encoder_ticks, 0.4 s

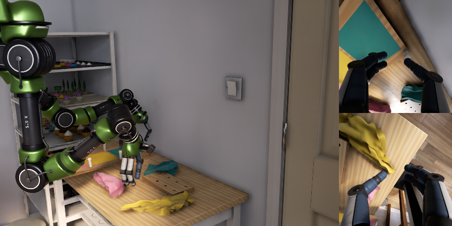R joints 43 -9 138 41 -110 126, 339 -365 924, 0 0 -100, -84 -54 0, 38, tips 0 -28 145, 12 27 146, -12 27 147. L joints 0 31 75 -153 75 -42, 702 168 874, 0 0 -100, 74 -67 1, 36, tips 0 27 145, 12 -26 146, -12 -26 146. Torso joints 599. Base. Camera -204 -1303 1383, 59 78 -21, 80 -60 -3
2533,1943,3614,2519,791,3482,38,0,-28,145,12,27,146,-12,27,147,2044,2403,2898,303,2904,1574,36,0,27,145,12,-26,146,-12,-26,146,599,0,0,2048

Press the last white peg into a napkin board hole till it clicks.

2534,1943,3614,2519,791,3482,38,0,-28,145,12,27,146,-12,26,147,2022,2356,3029,310,2991,1587,36,0,27,146,12,-26,146,-12,-25,146,599,0,0,2048
